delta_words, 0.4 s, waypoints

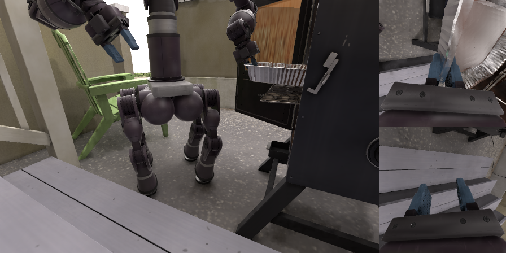R -180 -16 559, 53 85 -5, 84 -53 -12, 50. L 275 61 844, 42 89 -18, 78 -46 -43, 13. Camera 715, -1 36 93, 100 3 0

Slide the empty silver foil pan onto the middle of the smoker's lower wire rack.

R right 0 L right 69 down 26 near 41 tipnear 2 tipright 3 close 13
